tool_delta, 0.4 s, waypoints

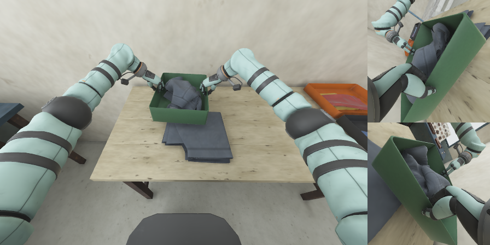R 115 376 497, 3 97 25, -100 0 10, 0, tips 13 35 104, 18 45 105, 3 46 104. L -131 375 520, 2 96 26, -100 0 10, 0, tips 12 -34 104, 18 -43 106, 3 -44 106. Base. Head 0 40. Camera 1321, 0 77 64, 100 0 0

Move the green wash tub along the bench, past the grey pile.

R500500499500500500500t502523489i498480489m500494497 L500500499500500500500t502473486i497520489m501507496 B501510500
